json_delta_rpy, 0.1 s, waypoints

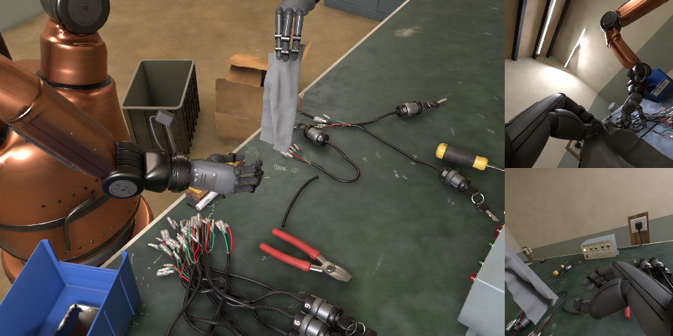R 506 122 151, 0 92 -39, 100 0 0, 24, tips 13 21 104, 18 58 106, 3 58 105, -10 58 102. L 486 254 293, 20 -56 -81, -30 75 -59, 0, tips 11 -32 105, 15 -44 106, 4 -42 106, -10 -38 102. Camera 933 -371 755, -47 55 -69, 79 61 -5

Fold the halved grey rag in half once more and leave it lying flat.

{"right": {"position": {"x": 3.5, "y": 10.9, "z": -0.3}, "rotation": {"roll": 1.1, "pitch": 0.2, "yaw": 0.0}, "grip": 0.31, "thumb": {"thumb_x": 0.0, "thumb_y": 0.1, "thumb_z": 0.0}, "index": {"index_x": 0.2, "index_y": -0.3, "index_z": -0.8}, "middle": {"middle_x": 0.0, "middle_y": 0.2, "middle_z": 0.1}, "ring": {"ring_x": 0.0, "ring_y": 0.1, "ring_z": 0.0}}, "left": {"position": {"x": -2.0, "y": -2.9, "z": 0.8}, "rotation": {"roll": 1.1, "pitch": 0.4, "yaw": 13.6}, "thumb": {"thumb_x": 3.4, "thumb_y": -21.4, "thumb_z": -8.5}, "index": {"index_x": 1.7, "index_y": 14.2, "index_z": -5.8}, "middle": {"middle_x": 0.3, "middle_y": 6.1, "middle_z": -3.0}, "ring": {"ring_x": 0.0, "ring_y": -0.8, "ring_z": -0.1}}}
